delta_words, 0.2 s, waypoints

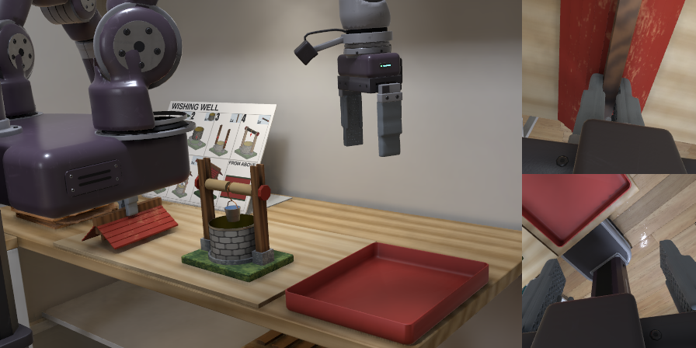R 144 165 905, 0 100 -1, 33 -1 -94, 94. L -329 380 1432, 0 100 0, 78 0 -62, 13. Base. Camera 460, -1 22 98, 100 7 0

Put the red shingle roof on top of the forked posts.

R right 0 tipaway 0 L up 27 near 20 cw 5 close 13 B500500500
